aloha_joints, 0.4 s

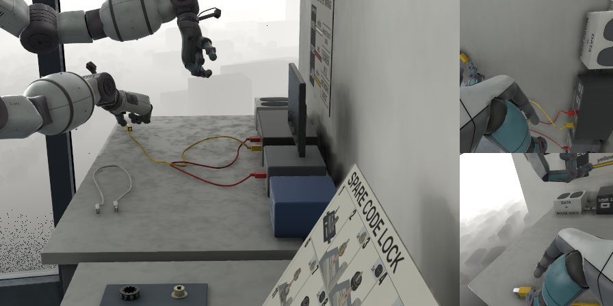R joints 46 4 -72 81 25 -35 74, 563 384 39, -19 68 -70, 96 27 0, 11, tips 21 36 153, 23 81 155, 8 54 93. L joints 48 35 -16 66 81 -93 127, 800 339 214, 41 -90 -18, 31 -5 95, 13, tips 21 -35 153, 23 -81 155, 8 -55 93. Torso joints 566. Base. Camera 808 -1551 556, 2 95 -31, 100 -3 -1
[0.846, 0.618, -0.271, 1.143, 1.422, -1.620, 2.210, 0.11, 0.021, -0.035, 0.153, 0.023, -0.081, 0.155, 0.008, -0.055, 0.093, 0.797, 0.077, -1.265, 1.408, 0.439, -0.614, 1.297, 0.09, 0.021, 0.036, 0.153, 0.023, 0.081, 0.155, 0.008, 0.054, 0.093, 0.566, 0.000, 0.000, 0.000]

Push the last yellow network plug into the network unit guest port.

[0.846, 0.618, -0.271, 1.142, 1.422, -1.620, 2.209, 0.11, 0.021, -0.034, 0.154, 0.023, -0.082, 0.155, 0.008, -0.055, 0.093, 0.783, 0.031, -1.285, 1.334, 0.398, -0.571, 1.318, 0.10, 0.021, 0.036, 0.153, 0.023, 0.081, 0.155, 0.008, 0.054, 0.093, 0.566, 0.000, 0.000, 0.000]
